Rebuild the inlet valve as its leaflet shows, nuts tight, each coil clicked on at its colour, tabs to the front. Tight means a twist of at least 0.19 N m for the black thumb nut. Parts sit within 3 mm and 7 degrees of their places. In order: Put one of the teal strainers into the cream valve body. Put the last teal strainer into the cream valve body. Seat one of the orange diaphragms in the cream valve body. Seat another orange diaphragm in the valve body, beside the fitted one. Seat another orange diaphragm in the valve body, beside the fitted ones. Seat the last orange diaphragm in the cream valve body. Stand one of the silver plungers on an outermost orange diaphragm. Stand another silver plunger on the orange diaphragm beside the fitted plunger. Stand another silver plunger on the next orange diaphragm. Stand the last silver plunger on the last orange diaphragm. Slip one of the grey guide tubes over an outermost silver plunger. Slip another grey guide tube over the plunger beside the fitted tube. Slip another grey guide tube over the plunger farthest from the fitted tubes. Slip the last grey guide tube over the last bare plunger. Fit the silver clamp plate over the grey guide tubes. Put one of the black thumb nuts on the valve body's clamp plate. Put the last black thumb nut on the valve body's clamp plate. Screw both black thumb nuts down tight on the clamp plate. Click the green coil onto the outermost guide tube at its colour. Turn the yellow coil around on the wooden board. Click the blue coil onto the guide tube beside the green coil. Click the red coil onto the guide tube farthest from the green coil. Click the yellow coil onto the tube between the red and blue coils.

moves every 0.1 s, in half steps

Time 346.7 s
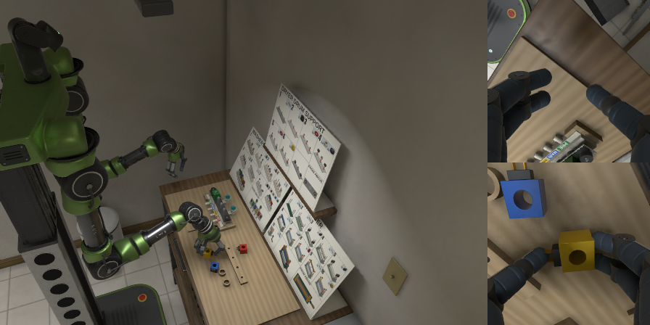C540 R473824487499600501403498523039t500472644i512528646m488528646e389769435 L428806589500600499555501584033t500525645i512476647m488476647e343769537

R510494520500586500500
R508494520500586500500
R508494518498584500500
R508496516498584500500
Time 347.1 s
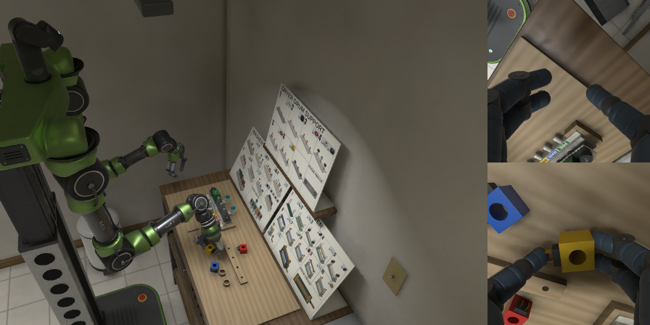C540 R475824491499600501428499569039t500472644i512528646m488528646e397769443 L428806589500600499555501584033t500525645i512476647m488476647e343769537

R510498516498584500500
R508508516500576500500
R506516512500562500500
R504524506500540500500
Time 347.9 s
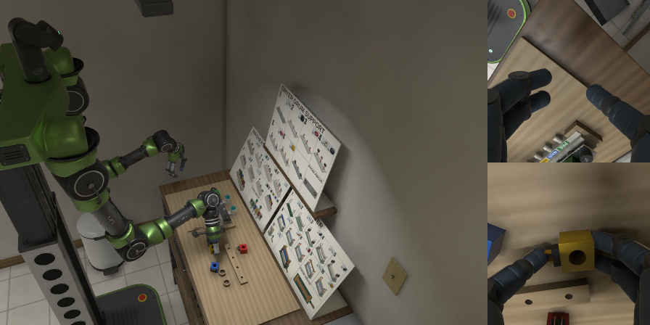C540 R477828494500600501470499595039t500472644i512528646m488528646e408767452 L428806589500600499555501584033t500525645i512476647m488476647e343769537

hold
Rt500510498i500491498m500491498
Rt500504499i500497499m500497499
Rt500499500i500501500m500501500
Rt500498500i500502500m500502500
Rt500497500i500503500m500503500
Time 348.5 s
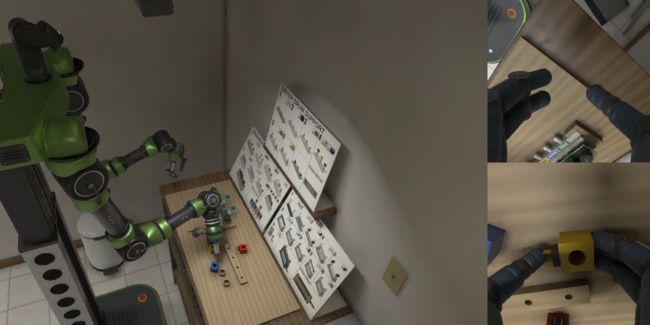C540 R477828494500600501470499595043t500470645i512530646m488530646e408767452 L428806589500600499555501584033t500525645i512476647m488476647e343769537

Rt500497500i500504500m500504500
Rt500491500i500509500m500509500
hold
hold
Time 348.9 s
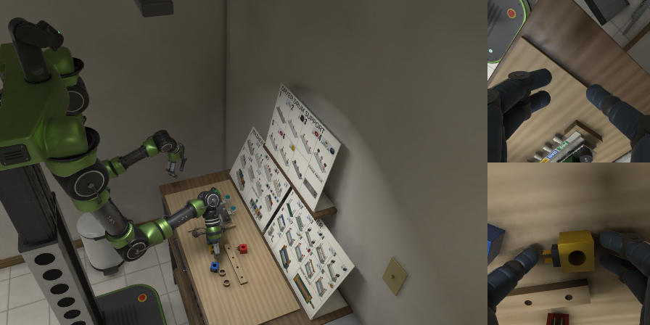C540 R477829494500600501470499595059t500462645i512537646m488538646e408767452 L428806589500600499555501584033t500525645i512476647m488476647e343769537

Rt500497500
R498496498t500499501
R498486500
R500474500
R500456500
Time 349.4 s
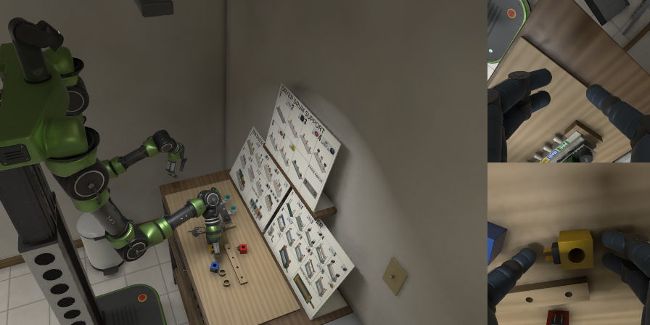C540 R477827494500600501470499595062t500460646i512539646m488539646e408767452 L428806589500600499555501584033t500525645i512476647m488476647e343769537

R500444498500496498500
R498450490500488500500
R498466482500478500500
R500482474500468500500
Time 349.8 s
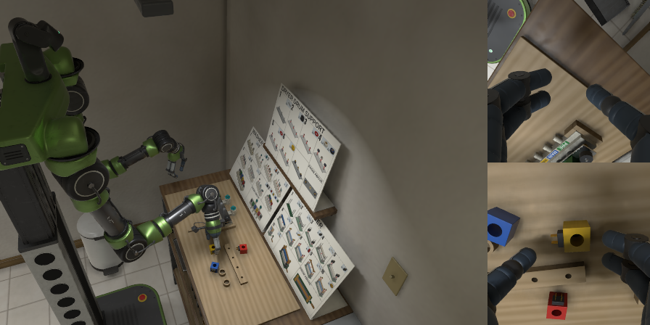C540 R477818492500600501464499593062t500460646i512539646m488539646e406767451 L428806589500600499555501584033t500525645i512476647m488476647e343769537

R502492470500460500500t500504500i500496501m500496501
R502498468500456500500t500505500i500495501m500495501
R502500468500454500500t500505500i500495500m500495500
R500502468500454500500t500505500i500495500m500495500
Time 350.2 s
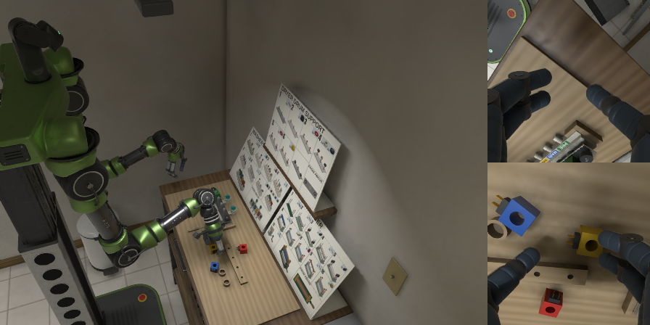C540 R478818487499600501441499581053t500464646i512535647m488535647e402768446 L428806589500600499555501584033t500525645i512476647m488476647e343769537

R500502468500456500500t500503499i500498499m500498499
R500500468500456500500t500511498i500491499m500491499
R500500468500456498500t500503500i500497500m500497500
R502500468500454498500t500510498i500492499m500492499
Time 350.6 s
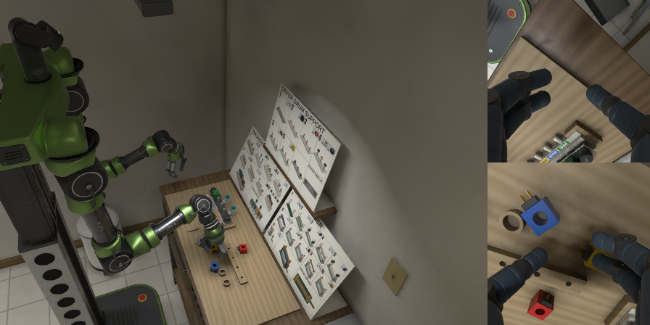C540 R478818482498600501421498562039t500472645i512528646m488528646e396769441 L428806589500600499555501584033t500525645i512476647m488476647e343769537

R502500470502454498500t500497501i500501501m500501501
R502502468500456500500
R502502468500456500500
R500508472500460500500i500502500m500502500
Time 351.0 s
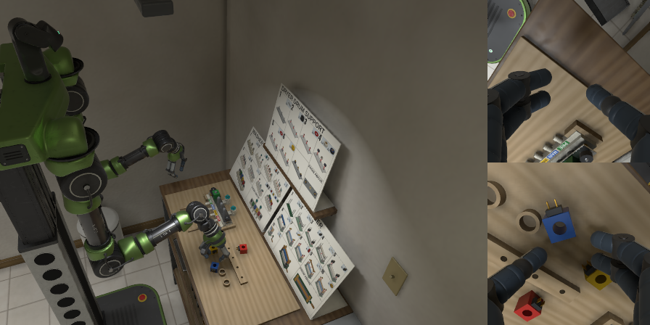C540 R479818476498600500407498538042t500470645i512529647m488529647e391769437 L428806589500600499555501584033t500525645i512476647m488476647e343769537

R500510476500466500500
R500518484500478498500
R498520490500488498500
R496516494
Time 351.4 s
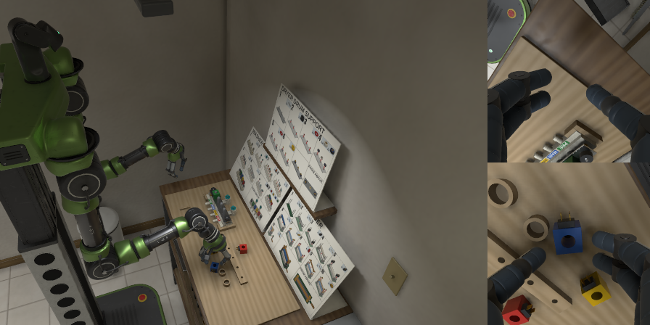C540 R479821473498600500402498522043t500470645i512530647m488530647e387769435 L428806589500600499555501584033t500525645i512476647m488476647e343769537

hold
R498502498
hold
hold
R500504500
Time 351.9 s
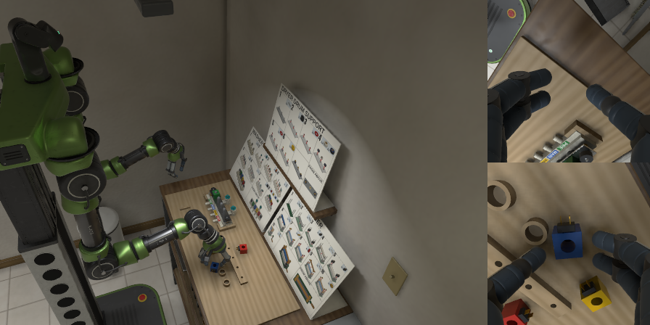C540 R479822473499600500402499522043t500470645i512530647m488530647e387769435 L428806589500600499555501584033t500525645i512476647m488476647e343769537

R500510500502500500500
R500520500
R498528500
R498526500
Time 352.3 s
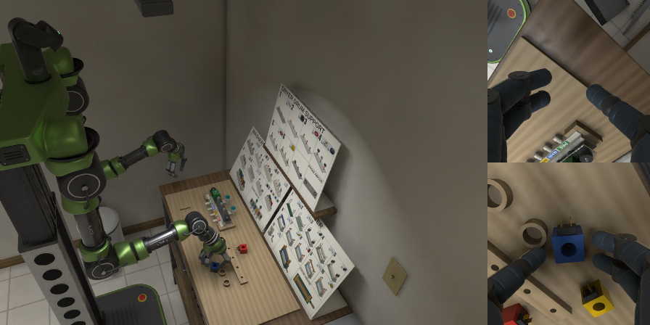C540 R479825473498600501402498522043t500470645i512530647m488530647e387769435 L428806589500600499555501584033t500525645i512476647m488476647e343769537

R498520500t500504500i500496500m500495500
Rt500507500i500492500m500492500
R498510500500498502500t500506499i500494499m500494499
R496510500t500517495i500488496m500488496
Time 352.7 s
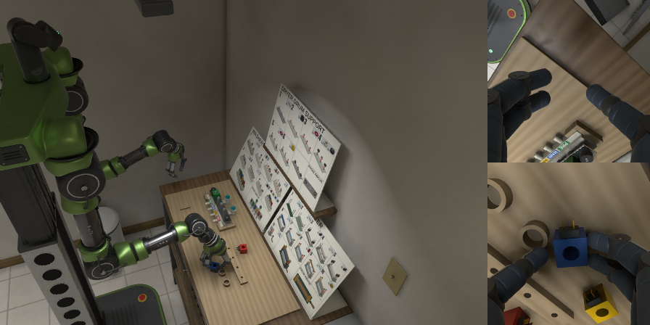C540 R480827473500600501402500522035t500472645i512524647m488524647e387769435 L428806589500600499555501584033t500525645i512476647m488476647e343769537

Rt500526491i500482494m500482494
Rt500525490i500482494m500483494
Rt500522491i500482494m500483494
R494504498
R494502498m500483494
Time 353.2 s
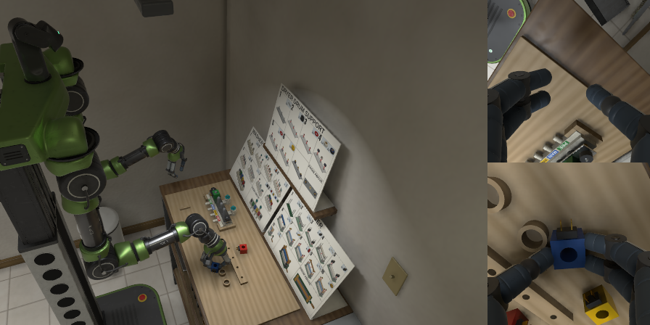C540 R480827473499600501402499521024t500479643i512520645m488520645e387769435 L428806589500600499555501584033t500525645i512476647m488476647e343769537

R494492500500502502500
R494476504500504502500
R494456520500512500500
R492442538500520500500
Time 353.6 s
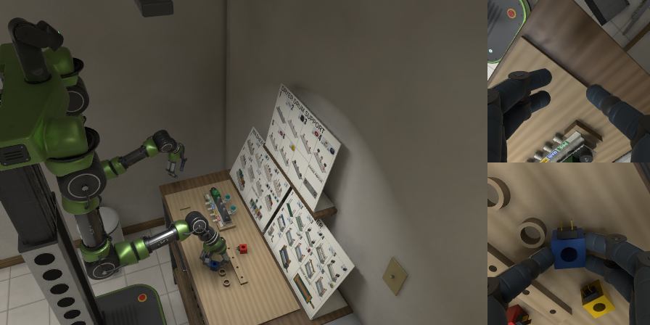C540 R479824474498600501403498524024t500480643i512521645m488520645e388769436 L428806589500600499555501584033t500525645i512476647m488476647e343769537

R487446560500532500500
R485454574500540500500
R485468580500544500500
R485476582500546500500
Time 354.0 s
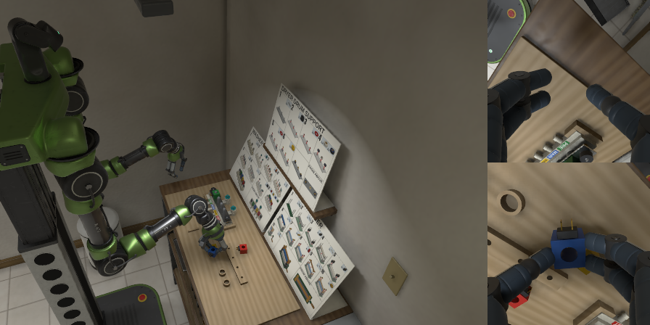C540 R477816486499600501410498544024t500480643i512521645m488520645e394769440 L428806589500600499555501584033t500525645i512476647m488476647e343769537

R485484580500546500500
R483490582500548500500
R483498582500546502500
R485504584500546502500
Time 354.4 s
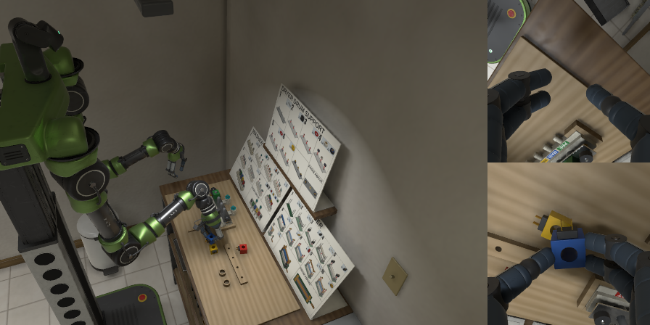C540 R474814501499600501427499568024t500480643i512521645m488520645e403768449 L428806589500600499555501584033t500525645i512476647m488476647e343769537

R487516582500544502500
R489528576500542500500
R491546564502536500500
R493558548502528500500
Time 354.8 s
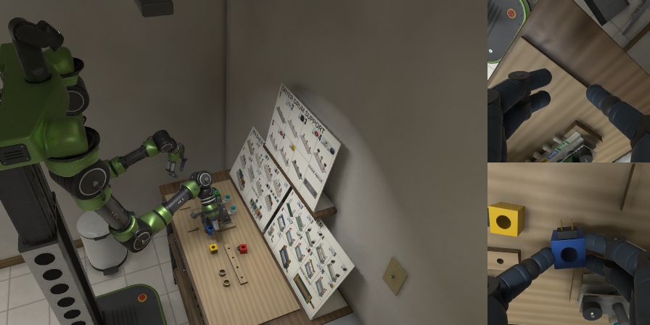C540 R472819515499600501447499585024t500480643i512521645m488520645e410765461 L428806589500600499555501584033t500525645i512476647m488476647e343769537

R496556528
R498544512500508500500
R498526502
hold
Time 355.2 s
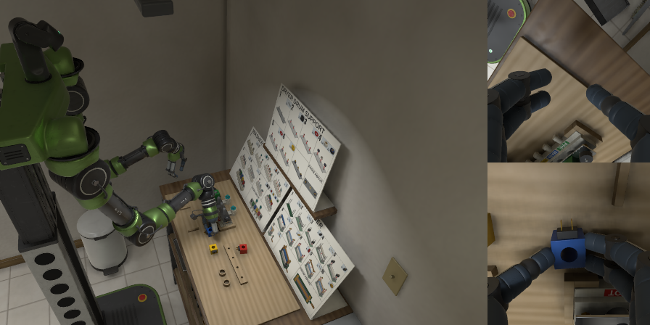C540 R472827518500600501453499588024t500480643i512521645m488520645e412763465 L428806589500600499555501584033t500525645i512476647m488476647e343769537

hold
hold
hold
Rt500511497i500491498m500491498
Rt500501500i500499500m500499500
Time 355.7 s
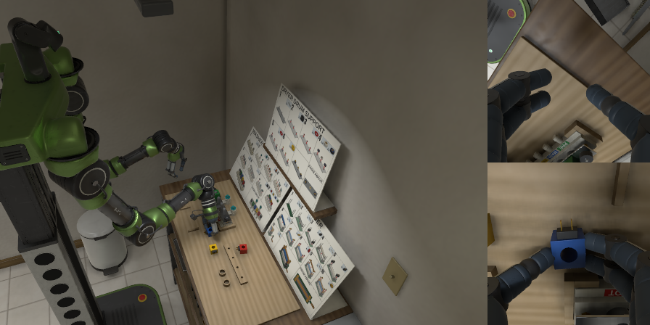C540 R472827518500600502454498589025t500479643i512521645m488521645e412763465 L428806589500600499555501584033t500525645i512476647m488476647e343769537

Rt500499500i500501500m500501500
Rt500498500i500503500m500503500
Rt500497500i500504500m500504500
Rt500497500
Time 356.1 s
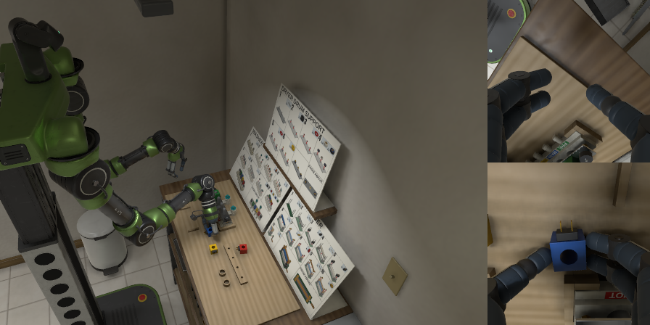C540 R472828518499600501453499589030t500476644i512524645m488524645e412763465 L428807589500600499555501584033t500525645i512476647m488476647e343769537

Rt500497500
Rt500497501i500503501m500503501
Rt500496502i500503501m500504501
Ri500503501
R500492500t500497501
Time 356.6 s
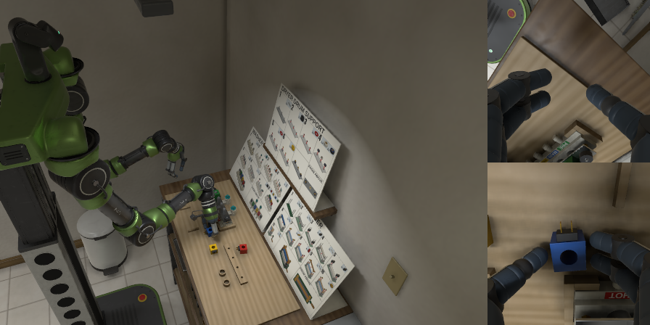C540 R472828518500600501453499588040t500471645i512528646m488528646e412763464 L428806589500600499555501584033t500525645i512476647m488476647e343769537

R500480500i500502500
R500466500502496500500m500501500
R498458498502490500500
R496462496500474500500
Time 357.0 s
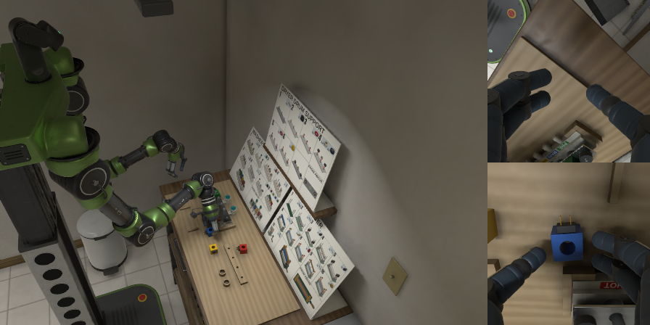C540 R472823519499600502451498587043t500470645i512530646m488529646e412763464 L428806589500600499555501584033t500525645i512476647m488476647e343769537

R494474496500454500500
R496486498500434500500
R496492498500422500500
R498494498500416500500
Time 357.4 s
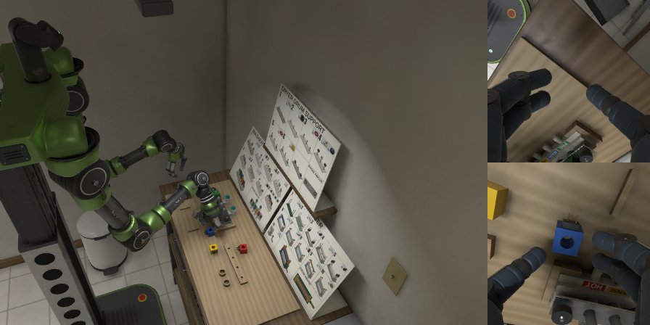C540 R471820518498600502424498565043t500470645i512530646m488529646e408765459 L428806589500600499555501584033t500525645i512476647m488476647e343769537

R498496496500414498500
R498494496500412498500t500497500i500503500m500503500
R496494496500412498500
R496494496500412500500i500502500
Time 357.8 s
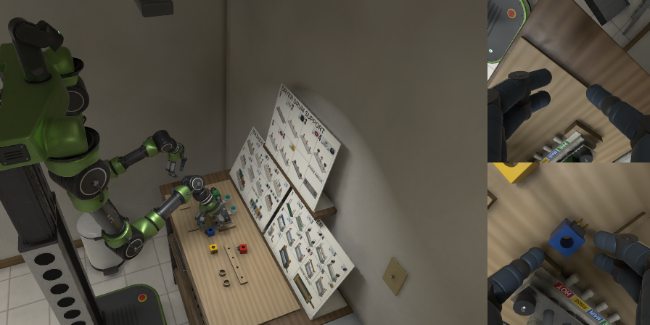C540 R471819518498600500402498517047t500468645i512532646m488531646e403767452 L428806589500600499555501584033t500525645i512476647m488476647e343769537

R496496496502412500500
R498498498502418500500
R498502496502428498500
R498508498502446498500
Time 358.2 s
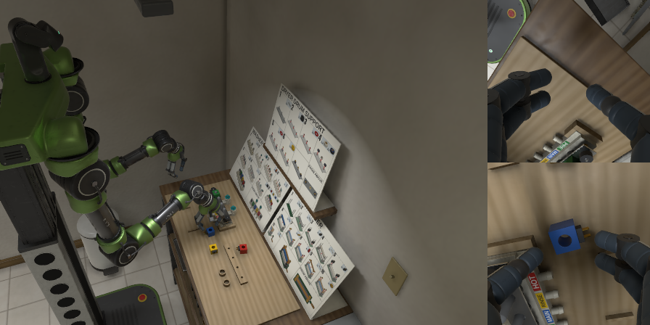C540 R471819518498600499406498467048t500467645i512532646m488532646e400768447 L428806589500600499555501584033t500525645i512476647m488476647e343769537

R498520498500466500500
R498520500500484500500
R498514498
R498506498
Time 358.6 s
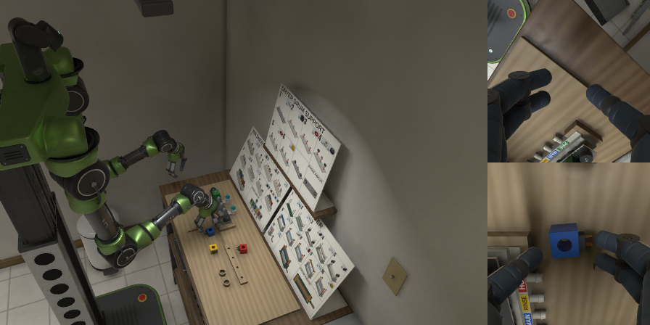C540 R471822518498600499412498453048t500467645i512532646m488532646e399769446 L428806589500600499555501584033t500525645i512476647m488476647e343769537

hold
hold
hold
R498504498
R498510498502502500500
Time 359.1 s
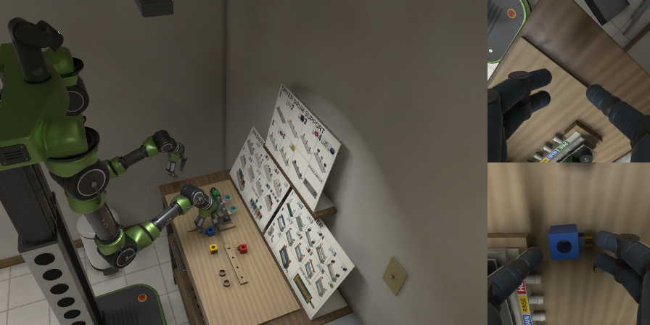C540 R471823518498600499412498453048t500467645i512532646m488532646e399769446 L428806589500600499555501584033t500525645i512476647m488476647e343769537

R498518498
R498524498
R498524498
R498518500t500504500i500496500m500496500
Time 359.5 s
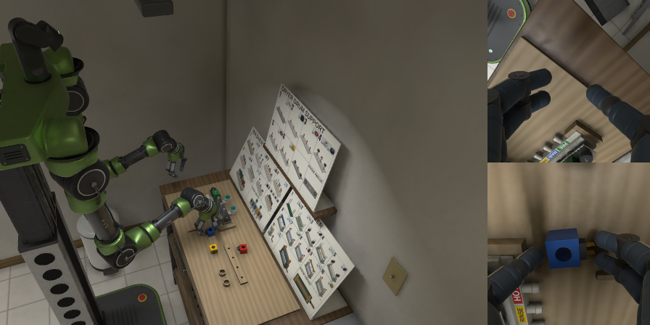C540 R471827518498600500411498454048t500467645i512532646m488532646e399769445 L428806589500600499555501584033t500525645i512476647m488476647e343769537

Rt500507500i500493500m500493500
Rt500507498i500495499m500495499
Rt500515495i500488497m500489497
R500500498t500523492i500482495m500482495
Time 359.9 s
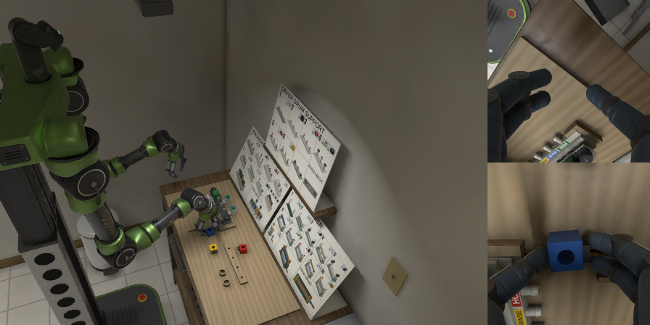C540 R471828518498600500411498454032t500476643i512526646m488525645e399769445 L428806589500600499555501584033t500525645i512476647m488476647e343769537

Ri500483495
Rt500519493i500483495
Rt500521493i500481495m500482495
R498496500t500521492i500481494
R498486500i500480494m500481494
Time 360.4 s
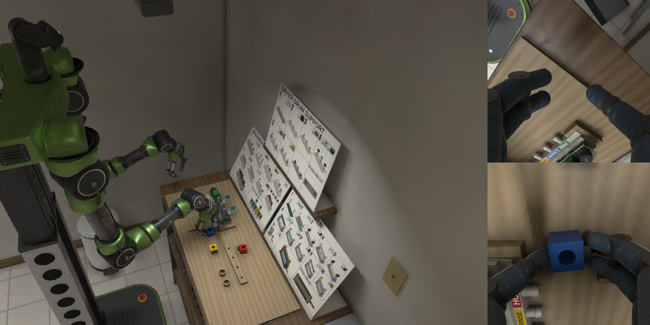C540 R471828518498600500411498454031t500477644i512525646m488524646e399769445 L428806589500600499555501584033t500525645i512476647m488476647e343769537

R498472502t500522492
R500450510500502500500
R504434522
R508424540500504500500
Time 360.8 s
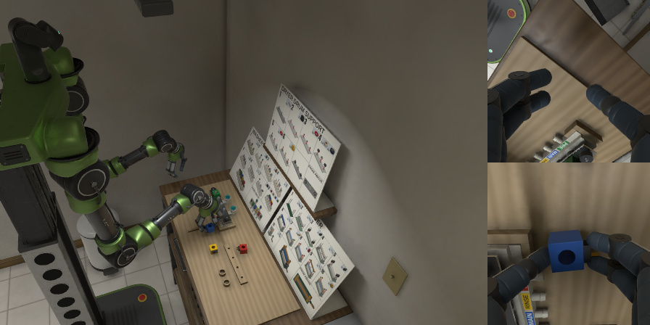C540 R471821520498600500411498455030t500477644i512525646m488524646e400768447 L428806589500600499555501584033t500525645i512476647m488476647e343769537

R509426558500504500500
R511434580500506500500
R513442598500506500500
R519448612500506500500
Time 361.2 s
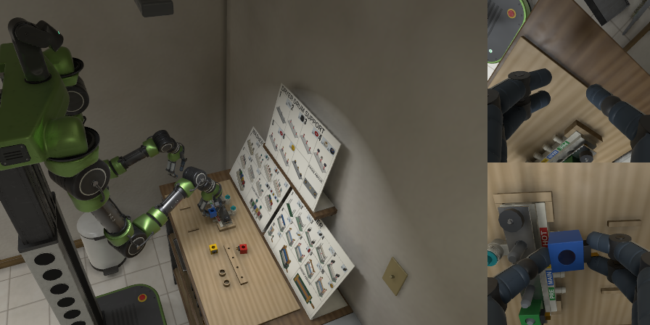C540 R473810530498600500410498457030t500477644i512525646m488524646e407766457 L428806589500600499555501584033t500525645i512476647m488476647e343769537

R521452618500506500500
R521462610500508500500
R517474596500506500500
R511498564500504500500
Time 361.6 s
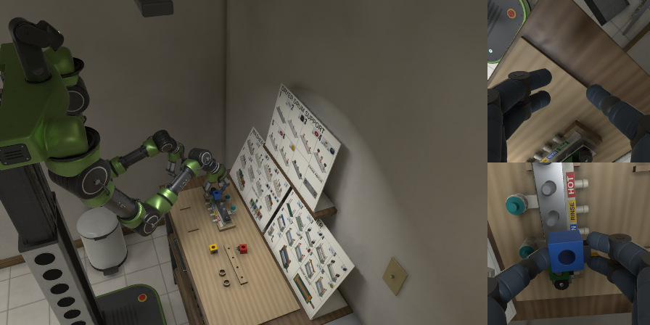C540 R477802552498600499408498461030t500477644i512525646m488524646e415759474 L428807589500600499555501584033t500525645i512476647m488476647e343769537

R506518538
R500532514
R498532502
R498520498
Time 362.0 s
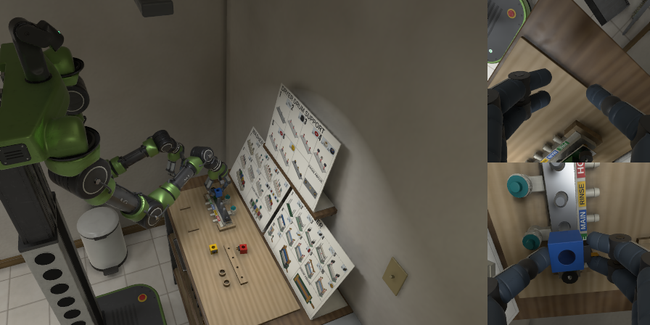C540 R478807558498600499407498462030t500477644i512525646m488524646e417757478 L428806589500600499555501584033t500525645i512476647m488476647e343769537

R498510496
hold
hold
hold
hold
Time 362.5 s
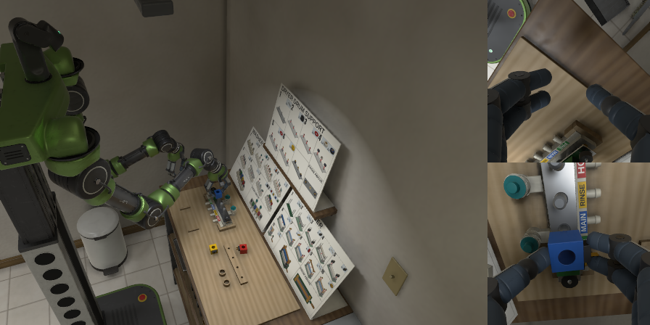C540 R477808558498600499408498462030t500477644i512525646m488524646e417757478 L428806589500600499555501584033t500525645i512476647m488476647e343769537

hold
hold
R500498496
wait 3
R500498498498500502500
R502500498
